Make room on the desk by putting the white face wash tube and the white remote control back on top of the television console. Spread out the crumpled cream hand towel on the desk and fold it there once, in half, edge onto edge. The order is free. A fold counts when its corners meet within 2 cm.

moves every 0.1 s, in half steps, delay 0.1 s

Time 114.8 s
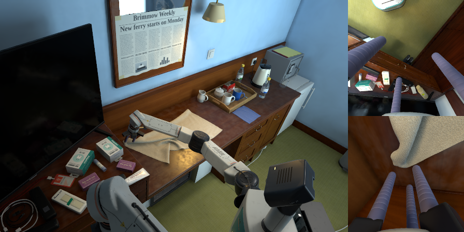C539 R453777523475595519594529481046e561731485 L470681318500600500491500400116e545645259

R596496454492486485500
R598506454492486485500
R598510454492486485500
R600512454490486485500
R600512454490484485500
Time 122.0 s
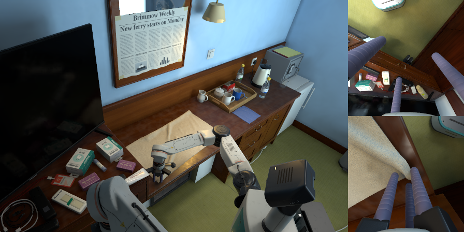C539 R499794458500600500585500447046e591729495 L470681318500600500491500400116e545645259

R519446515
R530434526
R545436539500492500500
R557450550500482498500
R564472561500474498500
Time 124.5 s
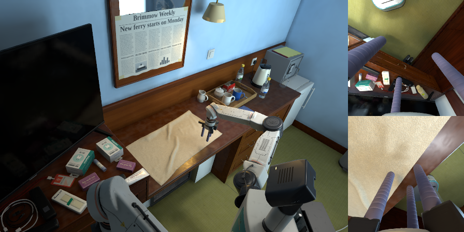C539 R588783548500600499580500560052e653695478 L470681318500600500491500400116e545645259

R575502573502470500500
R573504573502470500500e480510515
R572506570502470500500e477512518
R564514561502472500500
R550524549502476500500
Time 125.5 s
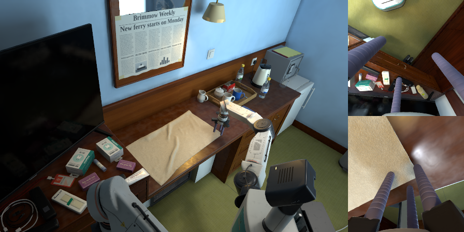C539 R613797574500600500553500585052e646706485 L470681318500600500491500400116e545645259

hold
hold
R500498498500500500490
hold
R502500498
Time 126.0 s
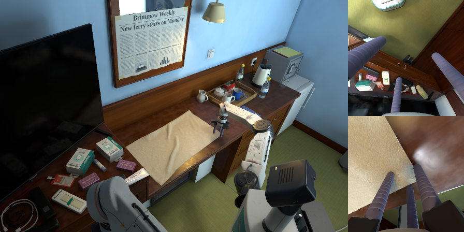C539 R613798574500600500553500585043e646706485 L470681318500600500491500400116e545645259

hold
hold
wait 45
R502498500500500498490
R502498500500500498490
R502498498500500500490
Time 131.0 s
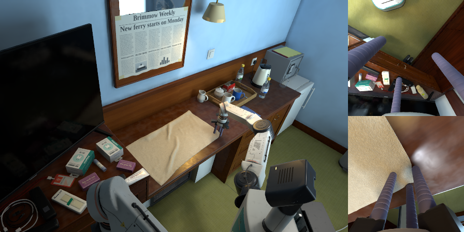C539 R613798574500600500553500585042e645706485 L470681318500600500491500400116e545645259

hold
R502498498500500500497
hold
hold
hold
hold
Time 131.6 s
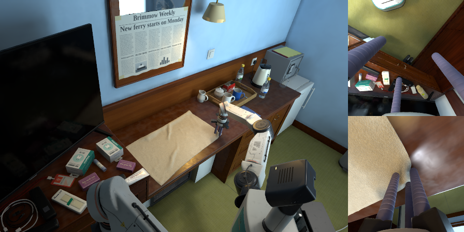C539 R613798574500600500553500585029e645706485 L470681318500600500491500400116e545645259

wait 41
R502498498502500500490
R502500498502500500490
R502500498500500500490
R502500498500500500497
hold
hold
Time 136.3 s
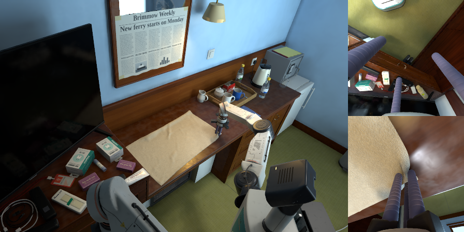C539 R613798574500600501553500585017e646706485 L470681318500600500491500400116e545645259

R504498499500500500491
R504498499500500500491
R502498498500500500495
R502498498500500498495
R502498498500500498495
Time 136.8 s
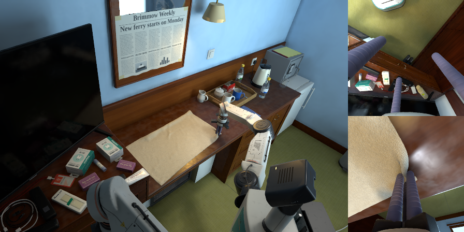C539 R613798574500600500553500585009e646706485 L470681318500600500491500400116e545645260

R502500498500500500500
R502500498
hold
hold
R507488495
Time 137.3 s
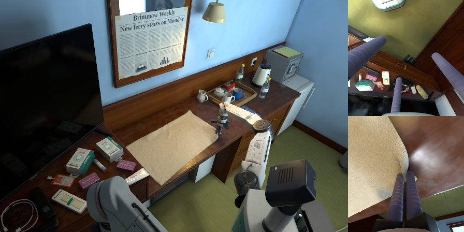C539 R613798574500600500553500585009e646706485 L470681318500600500491500400116e545645259

R517478491
R528468487e514478488
R538464482
R545468477
R549474476
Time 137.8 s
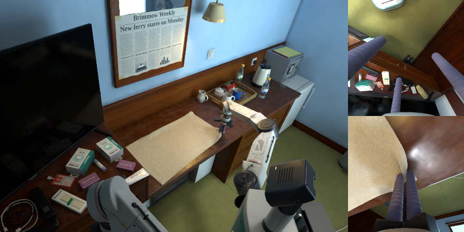C539 R621791571500600501553499585009e652701480 L470681318500600500491500400116e545645259

R551478476
R549482476
R541488479
R530490485
R515494492
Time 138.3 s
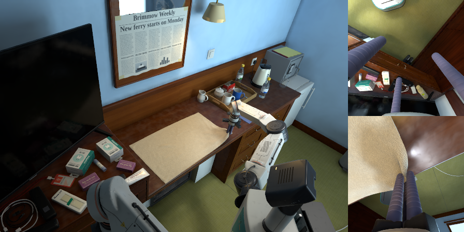C539 R632787565500600500553500585009e660698474 L470681318500600500491500400116e545645260

hold
hold
hold
hold
hold
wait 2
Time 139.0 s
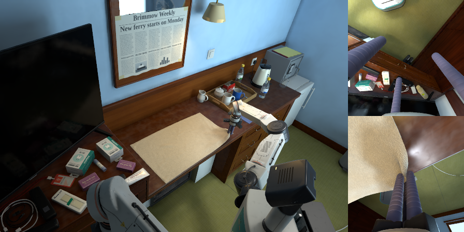C539 R633787565500600500553500585009e660698474 L470681318500600500491500400116e545645260

R494486491500504500500
R483472480500506500500
R468456467500510500500e504466485
R459444458500514500500
R452436453498518500500
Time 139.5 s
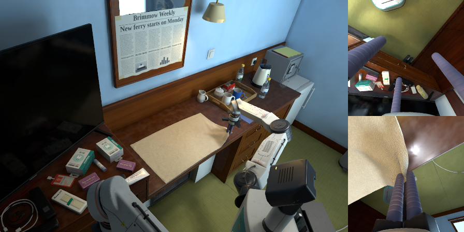C539 R625777558501600501561499579009e662691470 L470681318500600500491500400116e545645259

R449434449498520500500
R447432448498520500500
R443430446498522502500
R441428447498524502500e495460481
R443428446498524500500
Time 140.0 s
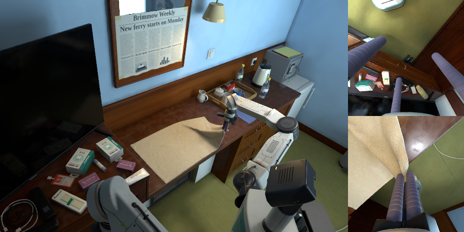C539 R611760545500600501575499567009e663680463 L470681318500600500491500400116e545645260

R441430445498524500500
R439434445498526500500
R436442443498526502500e502500498
R434448440498528502500e512532510
R431456436498530500500e510546523
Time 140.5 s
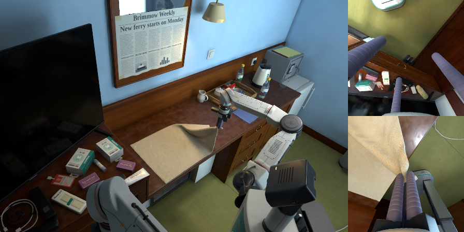C539 R592742528500600501590500543009e664678460 L470681318500600500491500400116e545645260

R427462435498530500500e494528525
R424472433500532500500
R424480431500532500500
R424490433498530500500
R427502435498530500500
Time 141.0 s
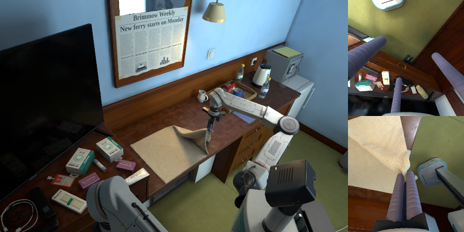C539 R571737510501600501599499515009e659682467 L470681318500600500491500400116e545645260

R429514436498530502500
R431522438500528502500e466522538
R434530442500528502500e462522539
R439538445500528500500e460528541
R445540450498524502500e459528537
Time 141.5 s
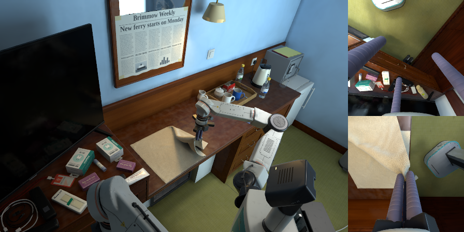C539 R554745496501600501600499491009e650689478 L470681318500600500491500400116e545645260

R453540457498518502500e463528532
R457542462500516502500
R459546462500516500500
R461548462500516500500
R462548464500516502500
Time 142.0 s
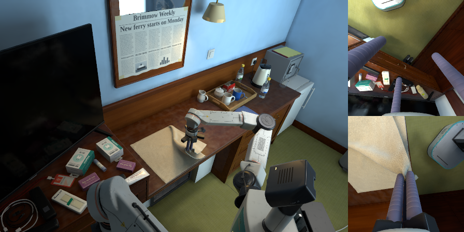C539 R541758485501600500597499475009e639697486 L470681318500600500491500400116e545645260

R462548466500516502500
R464546465500514500500e457526523
R471538470500512500500e462520518
R478526479500508502500e476516512
R490512489500504502500e487510506
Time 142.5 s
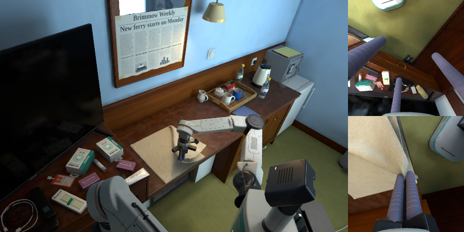C539 R532770478501600500593499463009e629703491 L470681318500600500491500400116e545645259

Re492500501
R502496498
hold
hold
hold
R492498489500506500500
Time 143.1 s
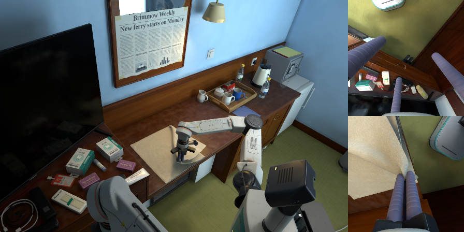C539 R532770477500600500593500463009e629703491 L470681318500600500491500400116e545645260

R482500479500510500500e472526513
R478510475502510500500e466538516
R476522474502510500500
R478534475500510500500
R482540479500508500500
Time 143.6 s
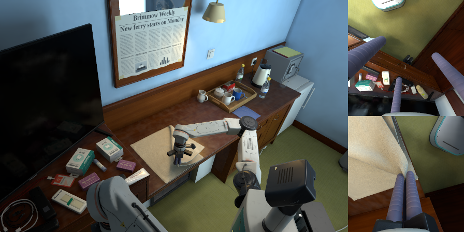C539 R526774472501600500589500455009e621710494 L470681318500600500491500400116e545645259

R483542484500506502500
R485542484500506502500
R488538486500506502500
R490534489500506502500
R490534489500504500500
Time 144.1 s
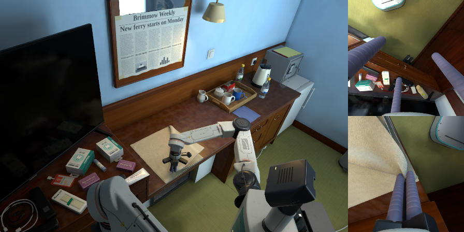C539 R521787468500600500586500449009e615714495 L470681318500600500491500400116e545645259

R492534491500504500500
R495530493
R497526492
R499514494
hold
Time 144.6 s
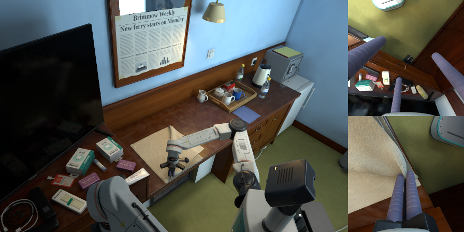C539 R520795466500600500585500447009e612717496 L470681318500600500491500400116e545645259

R502496498500502500500
hold
R502496500
R509484503500498500500
R515466506500494500500
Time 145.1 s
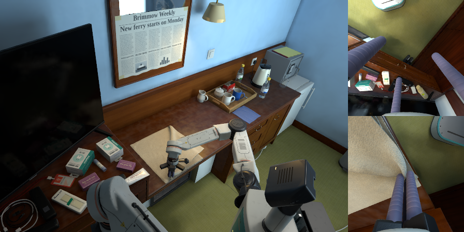C539 R520794467500600500585500447009e613716496 L470681318500600500491500400116e545645259

R524444512500490500500
R533430517500490500500e539466492
R538424520500488500500
R542424522500486498500
R545424527500486500500
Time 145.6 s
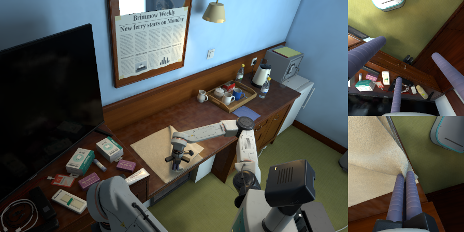C539 R529776472500600500590500457009e625708493 L470681318500600500491500400116e545645260

R549428531500486500500
R556428534500486498500
R559432537500484498500e554460471
R561434539500484500500
R563436541500486500500
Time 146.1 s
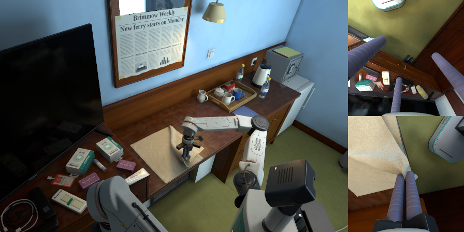C539 R542759481500600500595500469009e642698485 L470681318500600500491500400116e545645260

R563438541500486498500
R561442539500484498500
R557448538500484500500
R552454536500484500500e533468464
R543464530502486498500
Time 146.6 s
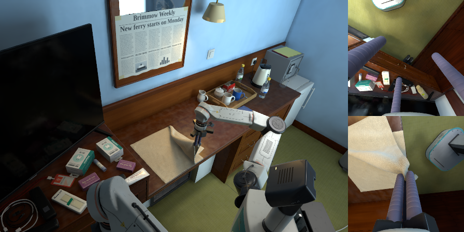C539 R559742494499600499599501484009e655691475 L470681318500600500491500400116e545645260

R531474519502490498500
R518486509
R506494501500498500500
hold
R502498498
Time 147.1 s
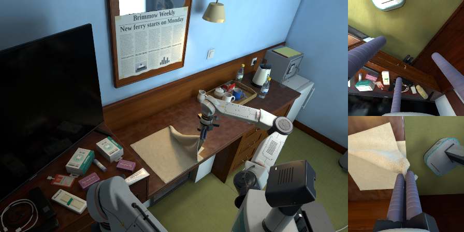C539 R563739497500600500599500489009e657688472 L470681318500600500491500400116e545645260

hold
hold
hold
hold
hold
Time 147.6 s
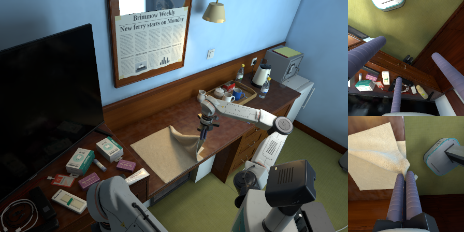C539 R563739497500600500599500489009e658688472 L470681318500600500491500400116e545645260

hold
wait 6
R492506489500502500500
R480516479500506500500
R467530469500510500500
R457540460500512500500
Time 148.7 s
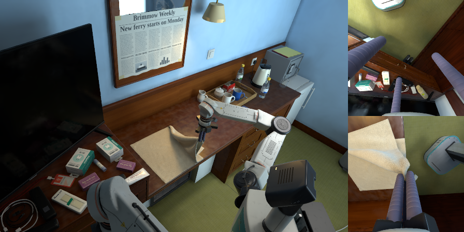C539 R558744492501600500599499483009e655691475 L470681318500600500491500400116e545645260

R453546457500514500500
R452550455500514502500e459528535
R453554457500514502500e459526533
R455554459500514502500e454526532
R457556460500514500500e450526530
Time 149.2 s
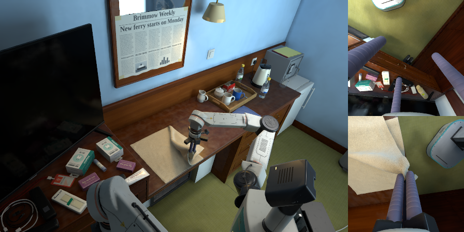C539 R546758482501600500596499472009e643698484 L470681318500600500491500400116e545645259

R457556462500514502500
R462556464500514502500
R467550469500512502500
R471546472500510500500
R474544474502510500500
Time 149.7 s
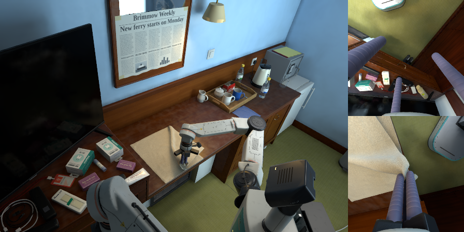C539 R534774472501600500591499460009e631706491 L470681318500600500491500400116e545645260

R476546476500510502500
R478548479500510502500
R483544482500510502500
R485540484500508500500
R488536486
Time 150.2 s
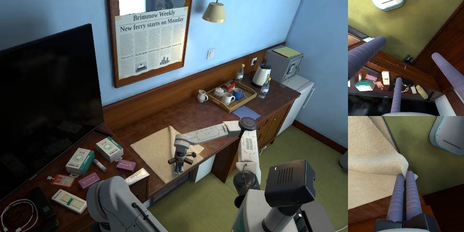C539 R529786468501600500588499452009e623711494 L470681318500600500491500400116e545645260

R490536489500504502500e476504504
R491532491500504502500
R494526491
R497514494500502500500
hold
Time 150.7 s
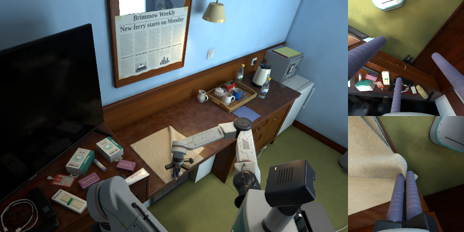C539 R526795466500600500587499450009e619713495 L470681318500600500491500400116e545645260

R502498498
hold
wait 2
R502496498500500500533
R502492498
R502480500
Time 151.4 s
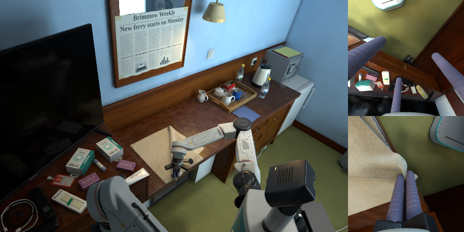C539 R527794466501600500587499450026e619713495 L470681318500600500491500400116e545645260

R505462503
R511444508
R519432517500502500500
R532438537502510500500
R546456558502520500500e556468481
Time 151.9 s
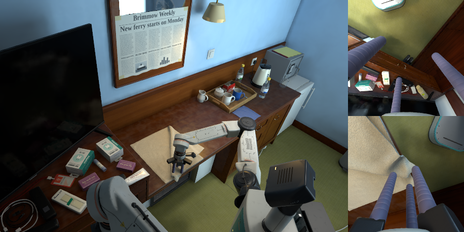C539 R532779472500600500584500445042e626709493 L470681318500600500491500400116e545645260

R556480572500526500503e565468475
R560498582500530500504e563472474
R562506585500530500500e556476473
R562510585500528500500e548482474
R564510585500528500500e543486475
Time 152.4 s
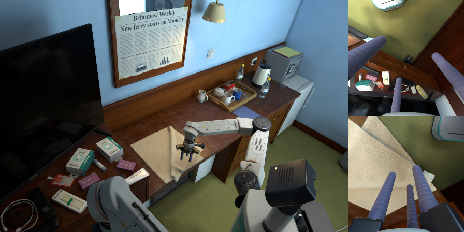C539 R546779493500600500568500427046e643701485 L470681318500600500491500400116e545645260

R564510585502528500500e535488478
R564510585502528500500e529492481
R562508585502528500504e520498487
R562508585500528500500e517498489
R562510583500528500505e513500492
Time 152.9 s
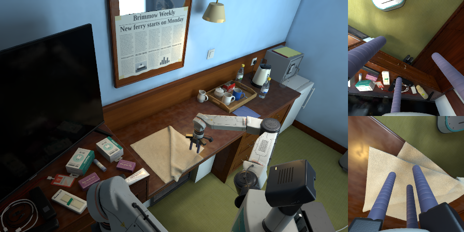C539 R563783518500600499546500411048e652700480 L470681318500600500491500400116e545645260

R556520574502526500500e506504497
R546530559502524500500
R528542538502514500500
R513550518
R507548505
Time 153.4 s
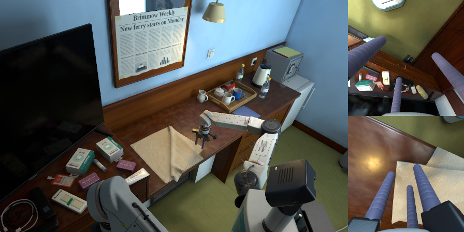C539 R573793532500600500531500405051e653703480 L470681318500600500491500400116e545645260

R502538500
R500520498
hold
hold
R502500498500500500490
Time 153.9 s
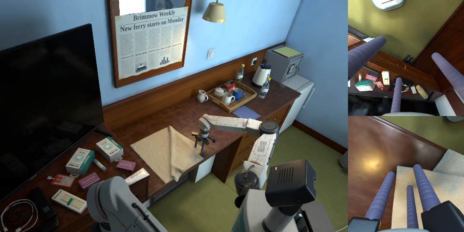C539 R573798532500600500531500405051e652705481 L470681318500600500491500400116e545645260

R502500498500500500490
R504500497500500498490
R504500497500500498490
hold
hold
